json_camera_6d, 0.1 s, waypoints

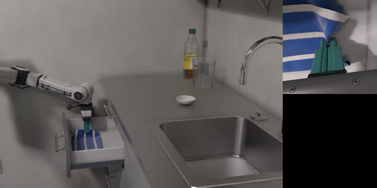R -295 196 2096, 0 96 29, -23 -28 93, 4. Camera 1452, 0 -96 -29
{"arm": {"position": [-0.295, 0.196, 2.096], "rotation": [-0.973, 0.062, -0.222, -0.230, -0.281, 0.932], "gripper": 0.004}}

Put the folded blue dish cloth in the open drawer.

{"arm": {"position": [-0.296, 0.199, 2.101], "rotation": [-0.973, 0.066, -0.223, -0.233, -0.283, 0.930], "gripper": 0.030}}
